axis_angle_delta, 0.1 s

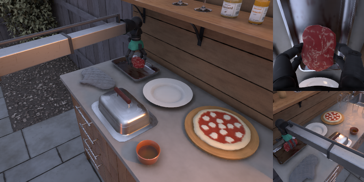R 684 850 66, 0 -1 -100, 73 68 0, 74, tips 19 -44 147, 18 46 147, -18 45 147, -18 -47 147. Camera 871 -267 656, -13 80 -59, 99 16 0

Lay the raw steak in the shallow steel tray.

position: -3.0 3.4 0.0; rotation: 0.44 0.07 0.89 1.1; gripper: 6.0; thumb: 0.0 0.5 0.0; index: 0.0 -0.6 0.0; middle: 0.0 -0.6 0.0; ring: 0.0 0.7 0.0
